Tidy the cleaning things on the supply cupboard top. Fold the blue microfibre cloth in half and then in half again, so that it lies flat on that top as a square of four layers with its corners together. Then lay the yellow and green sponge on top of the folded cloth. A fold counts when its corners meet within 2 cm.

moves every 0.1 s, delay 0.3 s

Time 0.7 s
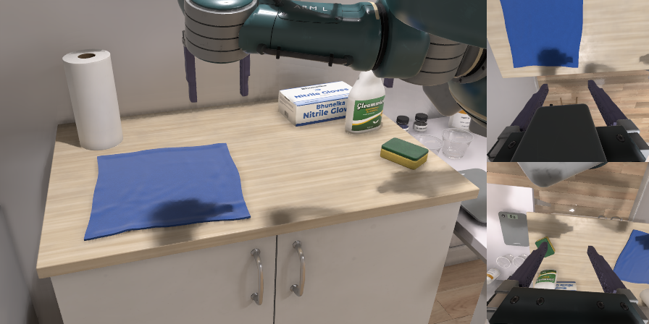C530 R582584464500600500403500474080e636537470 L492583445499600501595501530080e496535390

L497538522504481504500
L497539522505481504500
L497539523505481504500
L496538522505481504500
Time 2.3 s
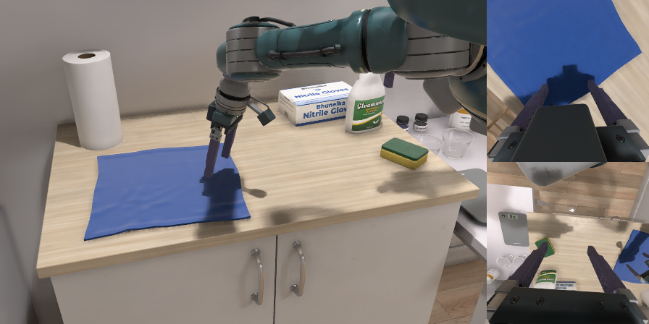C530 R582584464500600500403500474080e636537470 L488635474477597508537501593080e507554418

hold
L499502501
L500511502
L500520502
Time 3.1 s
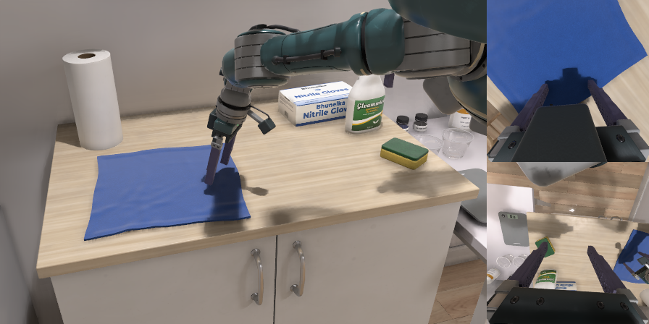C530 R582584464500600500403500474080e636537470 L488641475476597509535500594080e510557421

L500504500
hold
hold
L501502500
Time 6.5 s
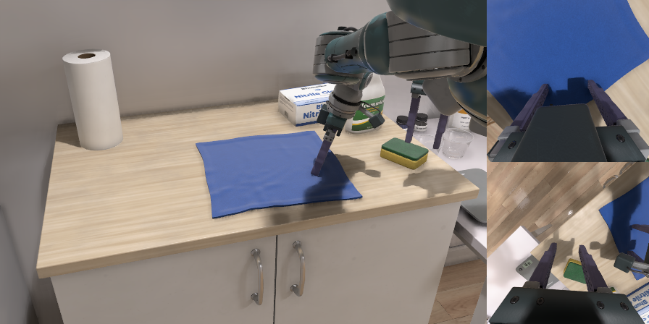C530 R595619466496600494414500552044e653554470 L549645492476597509535500594080e542563440

hold
hold
hold
L498492497
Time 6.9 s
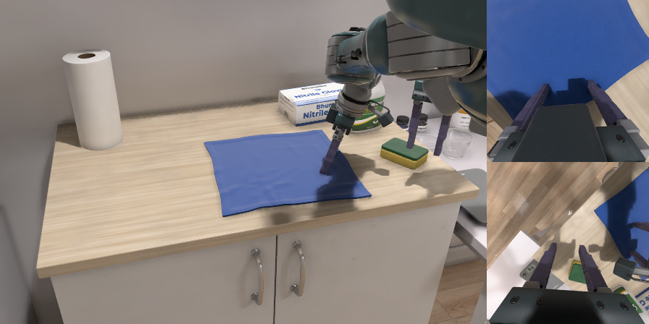C530 R596622466496600494418500557044e655556470 L553645493476597509535500594080e548564441

L493483494
L483475487499501498500
L474474479498502497464
L465478471497504495500e442481481
R499501500 L459484467497505495500e444482475
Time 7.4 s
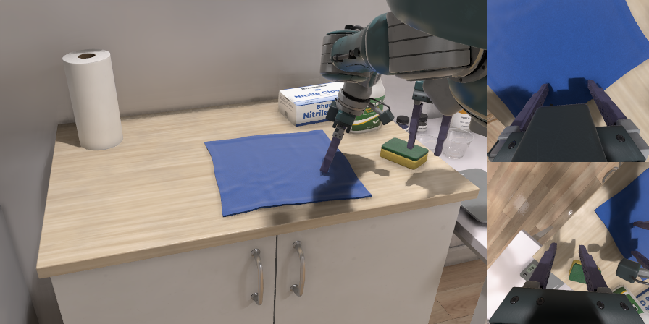C530 R597622466496600494418500557044e654556470 L552642492476597509535500594080e544562441

R495503499500501500500 L456490465496505494500
R489505498499502500500 L456494464496505494500
R482508496499503501500 L455497463496505494500
R477510495499503501500 L455499463497505495500
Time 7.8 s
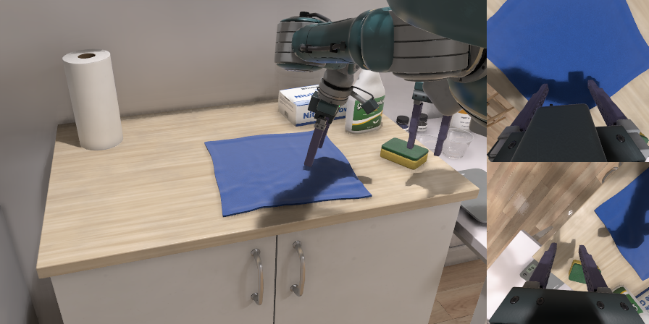C530 R597622466496600494418500557044e654556470 L540634483482598508539500592080e523555434

R471512494499504501500 L455502463496506495500
R467514494499504501500 L455503463496506495500
R464516493499505501500 L455504464496505494500
R465516493499505501500 L456504464497505494500
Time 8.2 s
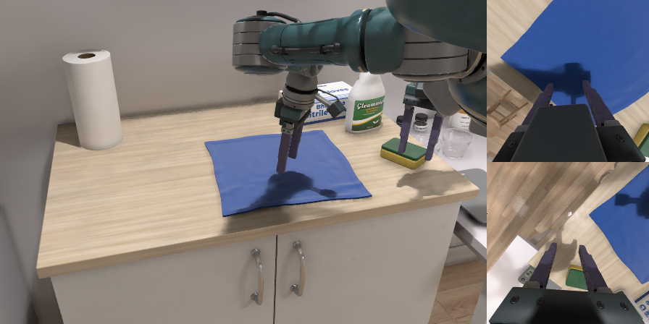C530 R591625465495600493420500560044e649558469 L524632469490599505545500589054e507552420

R468514493499505502500 L458504467497505495500
R472511495500504502500 L462504470498505496500
R478509496500503501500 L470503475498504496500
R483507497500502501500 L477502481498503497500
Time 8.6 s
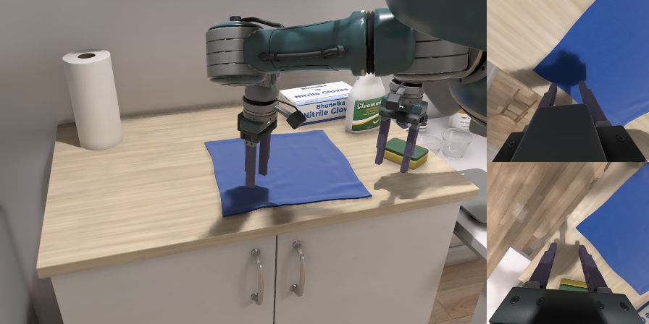C530 R578630462494599491424501565044e637562466 L507633456497600501552500586044e500551405

R491504498 L486501489
hold
R499500500
hold
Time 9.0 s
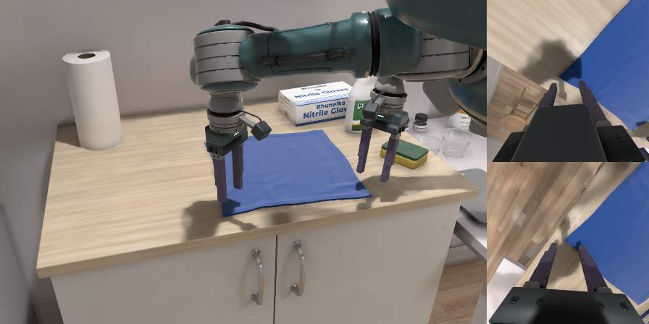C530 R569634460492599491427501568044e628564462 L495635446503600499556500583044e497550397

hold
hold
R500507499 L501507500
R499515498 L501515500
R499521498 L501521500e503506509
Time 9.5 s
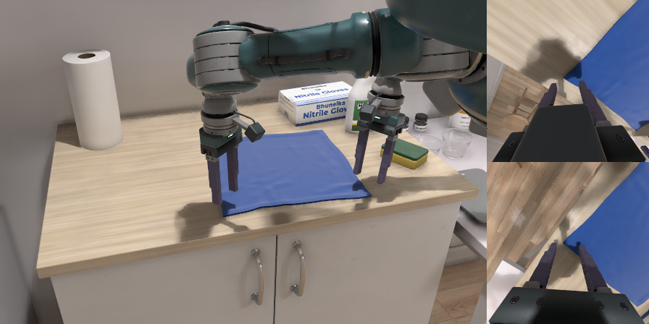C530 R568634460491599491427500568044e628564461 L494635445503600498557500582044e497550397

R499521499 L500521500e503505510
R500518500 L500518501e503506508
R500514500 L500514500
R500510500 L500510500
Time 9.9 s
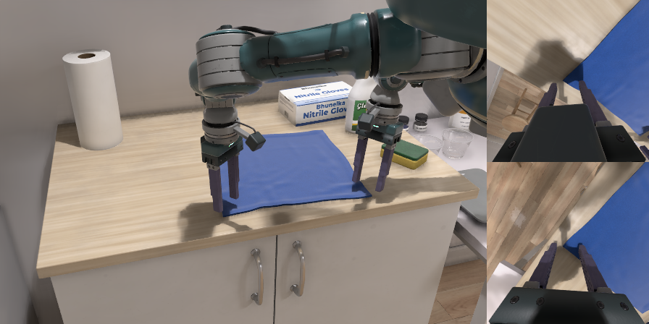C530 R568640459491599491427500568044e627566460 L494640445503600498557500582044e498551398

R499507500500500500460 L500507501500500500460
R498504502500500500460 L501504502500500500460
R497502503500500500460 L503502504500500500460
R496502504 L505502504500500500460
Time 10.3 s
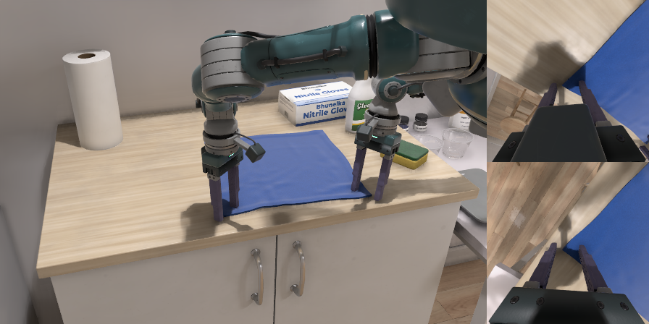C530 R568645459491599491427500568044e626569458 L494645445503600498557500582044e499554401

R496502504500501499461 L504502504499500500490
R496502503 L504502503499500500490
R497502503 L504502503499500501492
R499502502499500500500 L503502502500500501493
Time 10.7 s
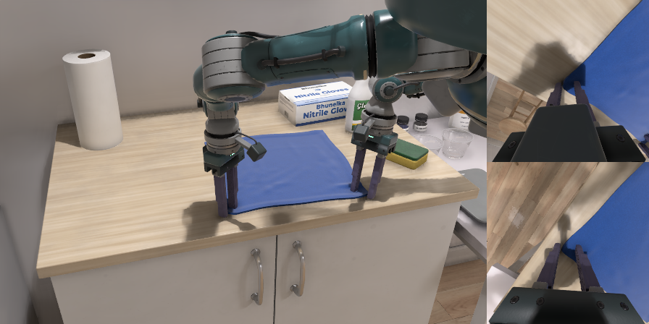C530 R566645461491599491427499568025e624569457 L495645447503600499557499582020e499554402

L503502501500500500490
L501502499499500500491
L500502497499500500495
hold
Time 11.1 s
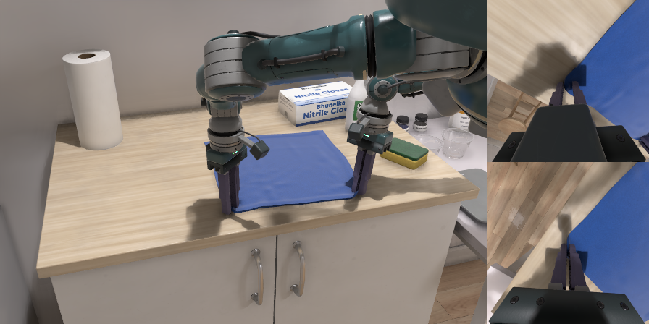C530 R564645462491599491427500568004e621568455 L496645449503600499557499582013e500554403

hold
hold
hold
R502497495500503498500 L501497494499496501500
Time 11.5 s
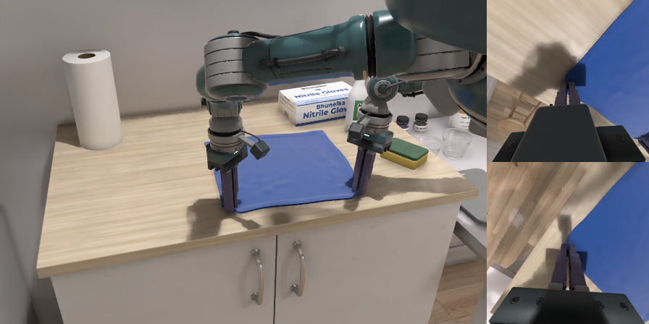C530 R564645462491599491427500568004e621568456 L496645449503600499557499582004e500554403

R503492490499506497500 L502492489499492501490
R504485483498510495500 L503485483499487501500
R505479479497513495500 L504479480500484501500
R505475474496516493500 L505475476499481501500
R506474471496518493500 L506474472499480501500
R506474469495518492500 L506475470499478501500
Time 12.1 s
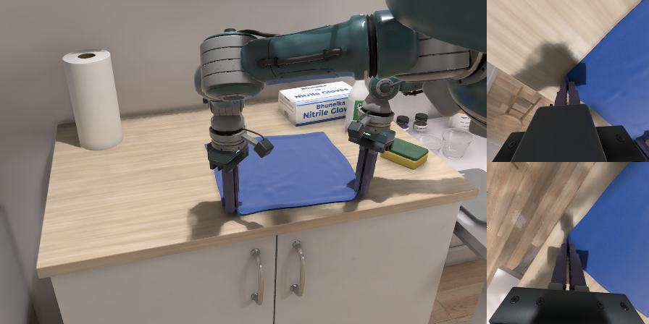C530 R565643459493599490432502573004e622567457 L497643445502600498550501587003e498552400

R507475467495518492500 L507475468499478502500
R507477466495519492500 L508477468499477502500
R506478466496519492500 L507478468499478501500
R506482468497517493500 L506482469499480501500
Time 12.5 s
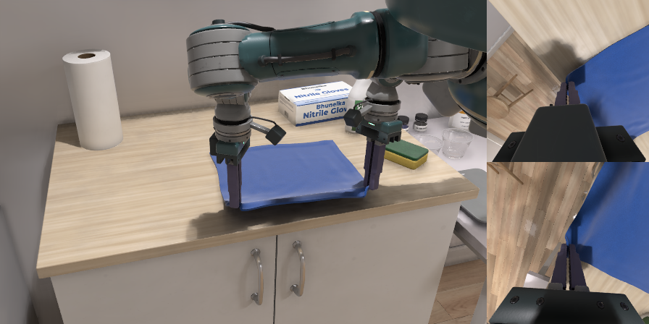C530 R567633449499599487449510586004e623565459 L499633436501600498526501596003e496547387

R505485472497514494500 L505484473499483501500
R505488477497511495500 L505488478499486501500
R504491483498509496500 L504492484499490500500
R502495490 L502496490500494500500
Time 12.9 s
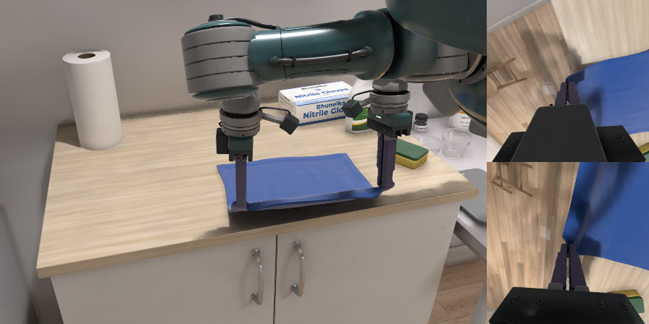C530 R569625437504598482472519594004e621563458 L502625424499600498499502600003e497543374

R501499496499502499500
hold
hold
hold
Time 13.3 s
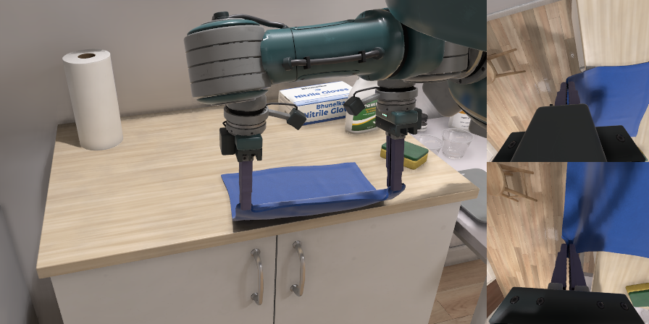C530 R571621430507597479484522596004e620563458 L503621417499600497485502599003e499541367

R499495508501501501500 L499496508
R497491516502501502500 L497491517
R496486528503501504500 L496486529500500501500
R495484534504501505500 L494484536
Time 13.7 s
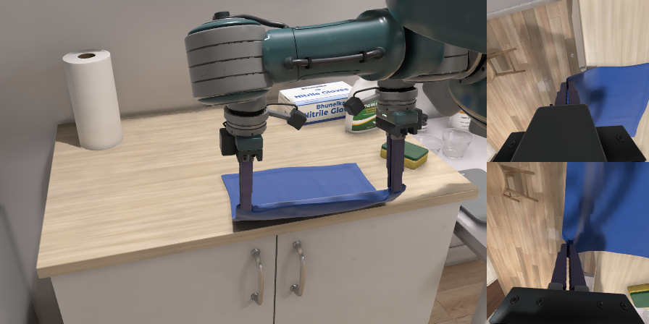C530 R571621429507597478484523596004e620563458 L503621417498600497484502599003e499540367

R494483543505501506500 L494484544501500501500
R493486548505501506500 L493486550501500501500
R492496551506501506500 L493494553501500502500e498503548
R492506551506502506500 L493503553501500502500
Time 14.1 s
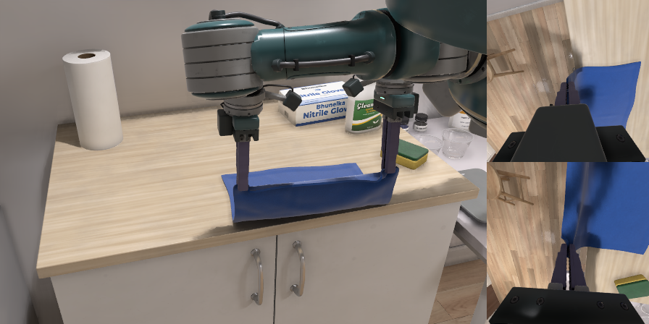C530 R569616440501598482484518597004e623560461 L501616428498600497484502599003e497542374

R492517550506502507500 L492515551502500502500
R493525547506501507500 L493524548
R494531544507501507500 L493531544502501502500
R494534540507501507500 L494534542
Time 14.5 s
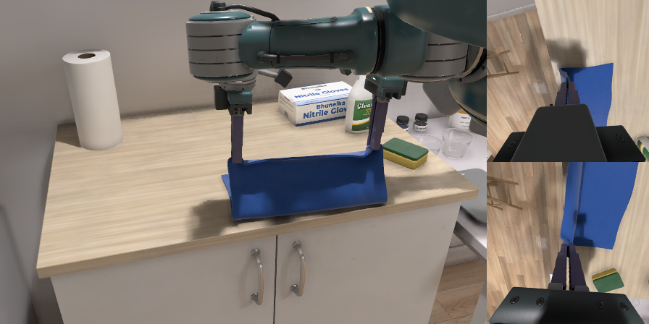C530 R566615458494599488485511598004e626556463 L499614447497600498485502599003e496543392

R495536535506501507500 L494536537502501502500
R495535530505501506500 L495535532502500502500
R496531524505501506500 L495533524
R496527518505501505500 L496529519
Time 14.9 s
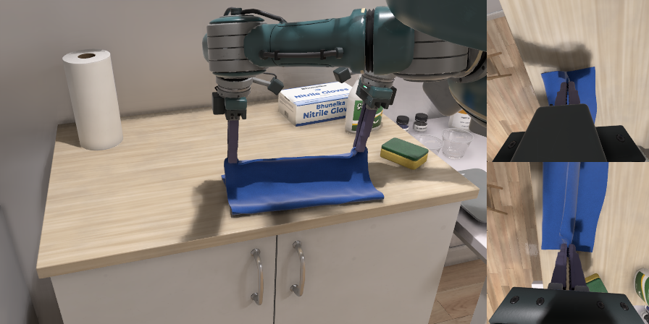C530 R564626474485599495485503599004e626559463 L497626464496600499486501599003e501549409

R497522512 L497523513
R497518508502500502500 L498518509501500501500
R498510504502500502500 L498511504
R499505502
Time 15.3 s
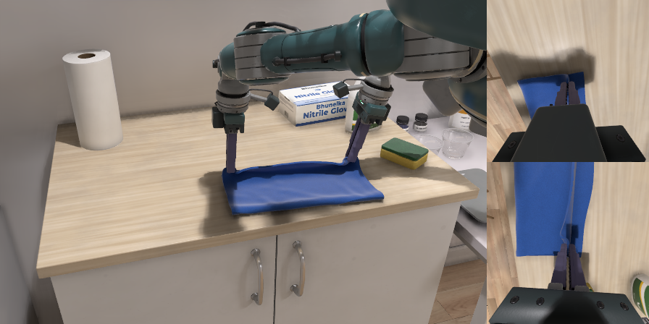C530 R563637483478598500487497599004e625564460 L495637473495600500486499599003e510556421

hold
hold
hold
R500500500500500500518 L499500501500500500519
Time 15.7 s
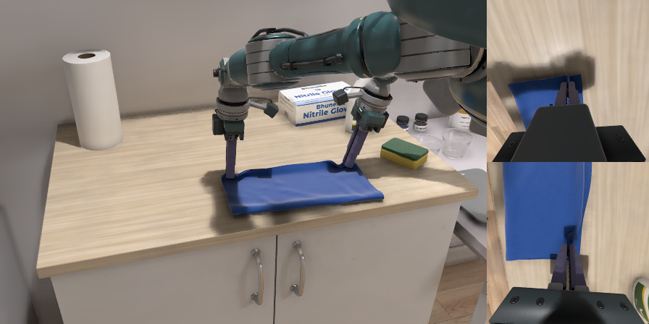C530 R562641485476597502487495599004e623566458 L495641474494600501486499599003e514560425

hold
hold
hold
hold
hold
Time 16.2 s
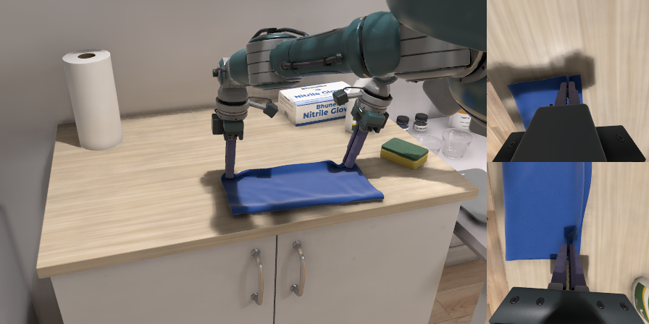C530 R562641485476597502487495599009e623566458 L495641474494600501486499599003e515560425

hold
hold
R501497500 L501494499500504501500
R501493500 L503487500500509501500
R502489500499500501500 L506480500499514501500
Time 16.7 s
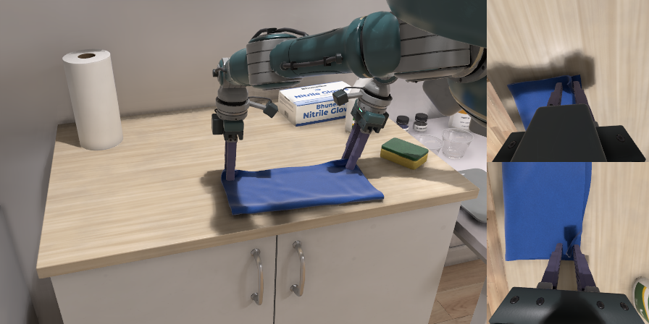C530 R562641485476597502487495599022e623566458 L495641474494600501486498599022e515560425

R502487501 L510478500498517501516e489484494
R503485502 L515478500498519502500e490483495
R503485502499500501500 L520480501498520502500
R505485502 L525483502498520501500
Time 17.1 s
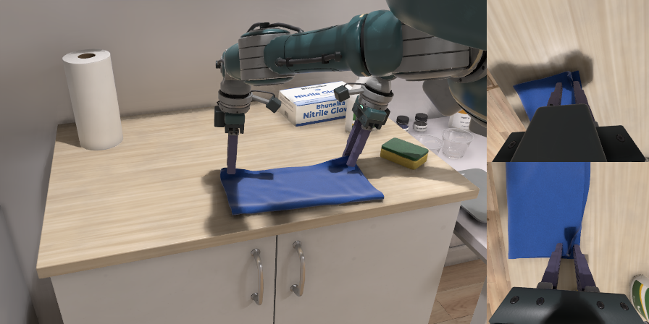C530 R563638485476597502487495599022e625565459 L496636474493600501498499600022e512557423

R506486504499500501500 L527486502498520501500
R505486505499500501500 L528489502498520501500
R506487506499500501500 L529491502498521502500
R507488507499500501500 L530493502498521501500
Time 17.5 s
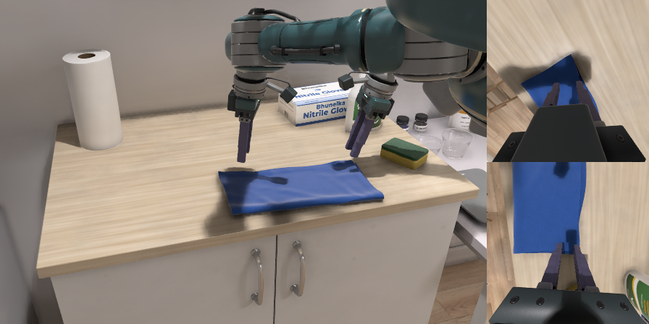C530 R564633486474597501487496599022e628563462 L504628475490600501524501597038e509552422

R508489508499500501500 L530495502498520501500
R508491509499500501500 L530497502498520501500
R509492510499500501500 L530497502498520502500
R510494511 L530498502498521502500
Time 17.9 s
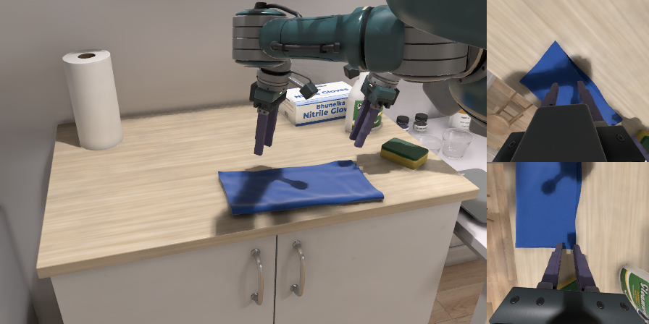C530 R566628488473596500487497599022e632561464 L515625476488599502549504587038e509550423

R510496512499500501500 L530499502498520502500
R510498512 L531500503498520501500e511496512
R510499512499500501500 L531500503498520501500e512498512
R510500512 L530500502498520501500e513497513
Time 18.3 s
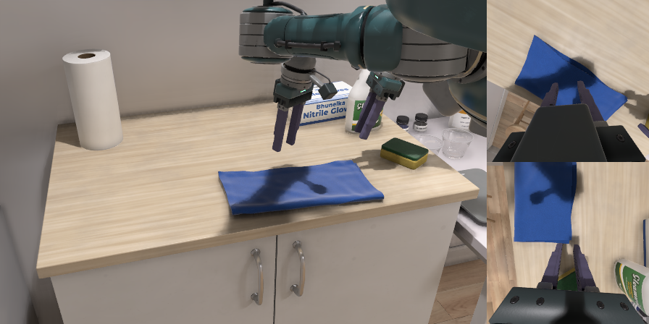C530 R570625492472596499487498599022e635560466 L526624477486599503570508571038e511549426

R510501512499500501500 L530501502498521502500e514500512
R510502512 L530502502498521502500
R510502512499500501500 L530503503498520502500
R509503511 L528503502498519501500
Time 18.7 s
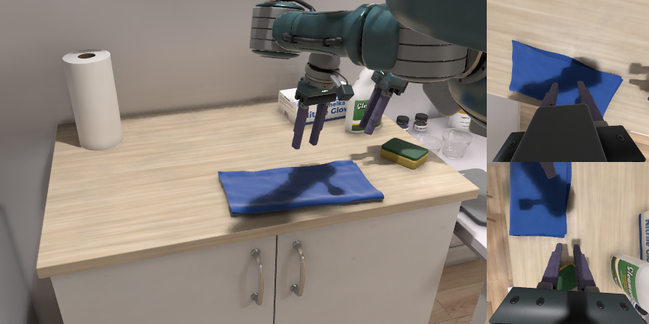C530 R574625496471596497487499599022e636559467 L537624477485599504586511550038e516549430

R508503509 L525502502499517501500
R507503508500500501500 L520502501499514501500
R505502506 L515502501499510501500
R503501504 L509502500499506500500
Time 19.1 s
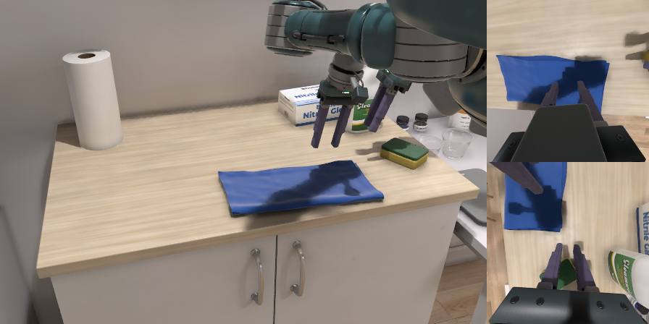C530 R577625501470595496487500599022e637559467 L548625479484599505595514526038e522549435

hold
R500500500 L501500500
hold
hold
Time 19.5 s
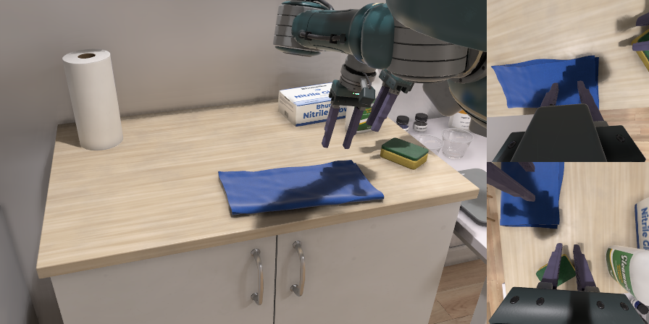C530 R579626503469595496487500599022e637559467 L553626479484598506598515514038e526550437

L508501501
L516503502
L525509503
L527516503
L527525503
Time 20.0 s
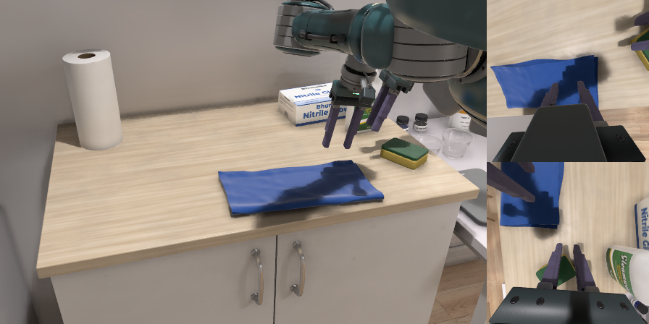C530 R579626503469595496487500599022e637559467 L554626479484599506598515514038e526550437

L523532503
L516532502
L510528501501500500500
L504521501
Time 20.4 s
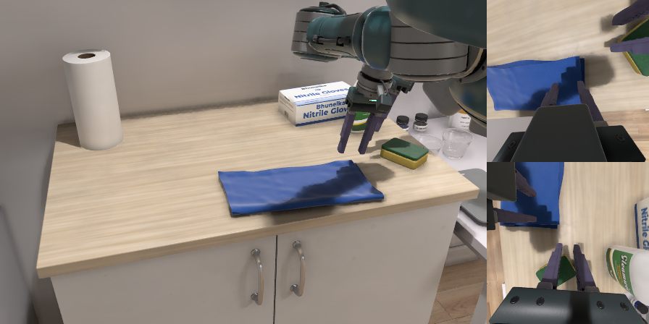C530 R579626503469595496487500599022e637559467 L564631480484599506598515514038e535554441

L502515500
L501510501
L500507500500500500462
L497504500
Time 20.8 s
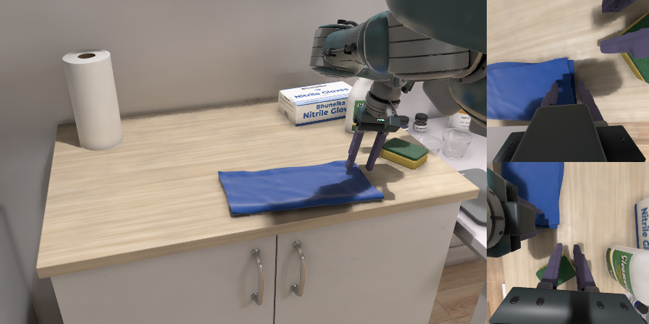C530 R579626503469595496487500599022e637559467 L568642481484599506598515514038e542561441

L495502499
L493502499
L492501499
L493501499e495497500
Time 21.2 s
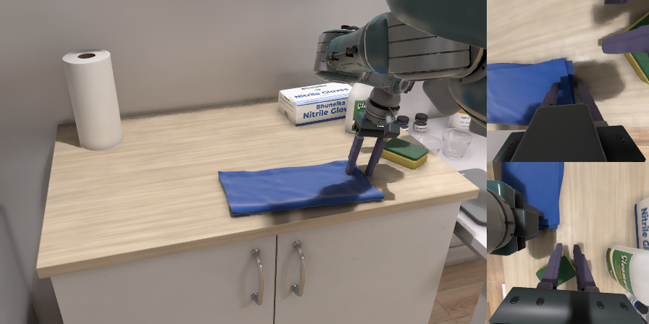C530 R579626503469595496487500599022e637559467 L568645481484599506598515514038e543563440

L494501499e495496500
hold
hold
hold
